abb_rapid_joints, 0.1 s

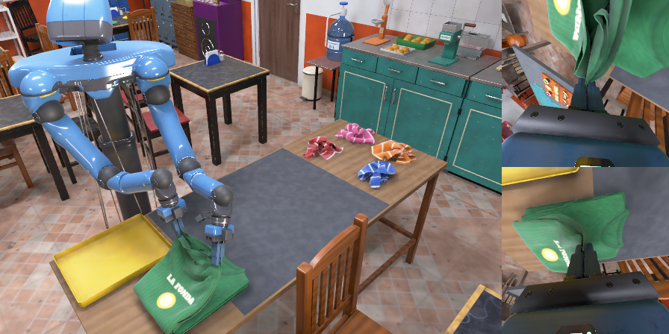R joints -39 46 70 -4 -101 14, 589 181 1005, 23 10 -97, -41 91 0, 7. L joints 12 46 64 23 -84 20, 772 277 1004, 48 -29 -83, -36 79 -49, 6. Torso joints 679. Base. Camera 1661 133 1981, -79 25 -56, 32 95 -3
T_ROB_R: MoveAbsJ [-39.3,46.0,69.5,-3.9,-101.1,13.6], vmax, fine, tool0;
T_ROB_R: g_MoveTo 6.5;
T_ROB_L: MoveAbsJ [12.1,45.7,64.0,22.6,-83.7,20.2], vmax, fine, tool0;
T_ROB_L: g_MoveTo 6.4;
Set_torso [679.4];
Set_base [0.0,0.0,0.0];

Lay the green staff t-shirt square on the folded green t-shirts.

T_ROB_R: MoveAbsJ [-40.6,45.6,67.0,-4.1,-98.1,15.0], vmax, fine, tool0;
T_ROB_R: g_MoveTo 5.9;
T_ROB_L: MoveAbsJ [13.3,44.4,63.6,22.9,-82.6,18.4], vmax, fine, tool0;
T_ROB_L: g_MoveTo 5.5;
Set_base [0.0,0.1,0.0];
